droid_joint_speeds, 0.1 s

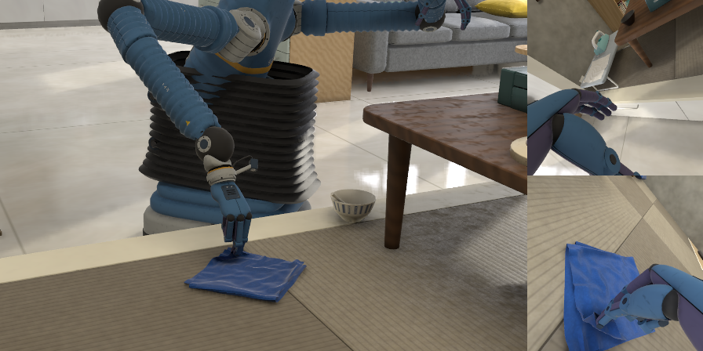R joints 77 113 -82 89 86 -26 35, 420 -1021 32, -3 3 -100, 70 -71 -4, 0, tips 16 31 144, 15 43 144, 6 36 75, -9 35 58. L joints 120 21 -58 114 62 -116 76, 703 -28 426, 0 0 -100, -100 0 0, 116, tips 15 27 139, 23 -111 142, 6 -111 142, -10 -112 137. Torso joints 9. Camera 992 -2520 749, -31 90 -32, 94 33 2

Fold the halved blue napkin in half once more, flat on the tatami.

[0.00, 0.00, 0.00, 0.00, 0.00, 0.00, 0.00, 1.00, 0.000, 0.000, 0.000, 0.000, 0.000, 0.000, -0.002, 0.001, -0.012, 0.000, 0.000, 0.000, 0.00, 0.00, 0.00, 0.00, 0.00, 0.00, 0.00, 0.00, 0.000, 0.000, 0.000, 0.000, 0.000, 0.000, 0.000, 0.000, 0.000, 0.000, 0.000, 0.000, 0.000]
